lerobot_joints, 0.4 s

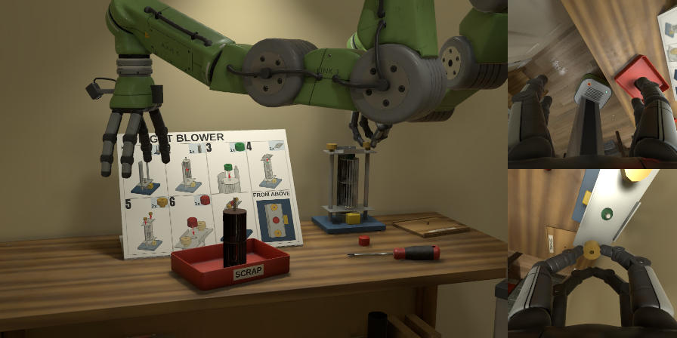R joints 29 32 19 69 103 158 86, 538 -486 1079, -2 -15 -99, 99 -12 0, 19, tips 18 -18 146, 18 17 146, -18 6 141, -18 -4 142. L joints 11 -8 90 32 117 152 -138, 516 279 1116, 0 0 -100, 45 -89 0, 126, tips 18 74 147, 18 -74 147, -18 -74 147, -18 74 147. Torso joints 844. Base. Camera -372 916 1298, 68 -71 -18, -72 -69 0
{"right_j1.pos": 28.6, "right_j2.pos": 31.5, "right_j3.pos": 19.1, "right_j4.pos": 69.4, "right_j5.pos": 102.8, "right_j6.pos": 157.7, "right_j7.pos": 85.5, "right_grip.pos": 15, "right_thumb_x.pos": 18.3, "right_thumb_y.pos": -18.1, "right_thumb_z.pos": 145.8, "right_index_x.pos": 18.4, "right_index_y.pos": 17.3, "right_index_z.pos": 146.2, "right_middle_x.pos": -18.4, "right_middle_y.pos": 5.5, "right_middle_z.pos": 141.5, "right_ring_x.pos": -18.4, "right_ring_y.pos": -4.4, "right_ring_z.pos": 141.7, "left_j1.pos": 10.9, "left_j2.pos": -8.1, "left_j3.pos": 89.8, "left_j4.pos": 32.5, "left_j5.pos": 116.8, "left_j6.pos": 151.8, "left_j7.pos": -137.6, "left_grip.pos": 100, "left_thumb_x.pos": 18.4, "left_thumb_y.pos": 74.0, "left_thumb_z.pos": 146.6, "left_index_x.pos": 18.4, "left_index_y.pos": -74.1, "left_index_z.pos": 146.5, "left_middle_x.pos": -18.4, "left_middle_y.pos": -74.1, "left_middle_z.pos": 146.5, "left_ring_x.pos": -18.4, "left_ring_y.pos": 74.1, "left_ring_z.pos": 146.5, "t1.pos": 844.4, "forward.pos": 0.0, "left.pos": 0.0, "turn_left.pos": 0.0}

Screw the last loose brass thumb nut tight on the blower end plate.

{"right_j1.pos": 28.6, "right_j2.pos": 30.5, "right_j3.pos": 30.0, "right_j4.pos": 54.2, "right_j5.pos": 95.6, "right_j6.pos": 165.5, "right_j7.pos": 129.1, "right_grip.pos": 4, "right_thumb_x.pos": 18.5, "right_thumb_y.pos": 7.5, "right_thumb_z.pos": 133.4, "right_index_x.pos": 18.4, "right_index_y.pos": -20.5, "right_index_z.pos": 125.0, "right_middle_x.pos": -18.4, "right_middle_y.pos": -17.2, "right_middle_z.pos": 127.9, "right_ring_x.pos": -18.4, "right_ring_y.pos": 18.3, "right_ring_z.pos": 128.1, "left_j1.pos": 10.9, "left_j2.pos": -7.8, "left_j3.pos": 89.7, "left_j4.pos": 32.4, "left_j5.pos": 116.9, "left_j6.pos": 151.8, "left_j7.pos": -137.6, "left_grip.pos": 100, "left_thumb_x.pos": 18.4, "left_thumb_y.pos": 74.0, "left_thumb_z.pos": 146.6, "left_index_x.pos": 18.4, "left_index_y.pos": -74.1, "left_index_z.pos": 146.5, "left_middle_x.pos": -18.4, "left_middle_y.pos": -74.1, "left_middle_z.pos": 146.5, "left_ring_x.pos": -18.4, "left_ring_y.pos": 74.1, "left_ring_z.pos": 146.5, "t1.pos": 844.4, "forward.pos": 0.1, "left.pos": 0.0, "turn_left.pos": 0.0}
